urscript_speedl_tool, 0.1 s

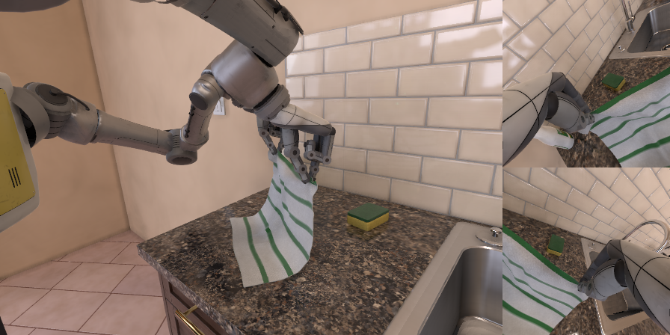R 99 176 520, 6 100 2, 97 -6 24, 0, tips 17 44 134, 18 55 135, 7 49 68, -11 46 60. L 54 172 741, 6 100 2, -98 7 -19, 0, tips 18 -45 133, 18 -58 135, 7 -49 68, -11 -47 60. Camera 1284, -2 28 96, 100 7 0

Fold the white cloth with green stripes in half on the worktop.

speedl(in_tool([-0.012, 0.061, -0.011, 0.09, -0.04, 0.03]), a=5) # right
rq_move(255) # right
set_thumb([0.000, 0.000, 0.000]) # right
set_index([0.000, 0.000, 0.000]) # right
set_middle([0.000, 0.000, 0.000]) # right
set_ring([0.000, 0.000, 0.000]) # right
speedl(in_tool([0.002, -0.063, -0.004, -0.06, -0.01, 0.03]), a=5) # left
rq_move(255) # left
set_thumb([0.000, 0.000, 0.000]) # left
set_index([0.000, 0.000, 0.000]) # left
set_middle([0.000, 0.000, 0.000]) # left
set_ring([0.000, 0.000, 0.000]) # left
